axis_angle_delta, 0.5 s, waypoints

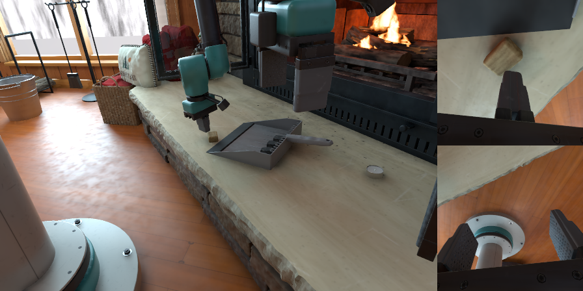R 621 0 575, 0 0 -100, 40 -91 0, 94. L 382 454 302, 8 5 -100, -64 -77 -9, 0. Camera 599 -377 695, -18 86 -48, 98 17 -7

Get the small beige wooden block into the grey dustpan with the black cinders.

left position: 1.3 0.3 -0.2; rotation: -0.12 0.03 0.99 24.2; gripper: 4.0
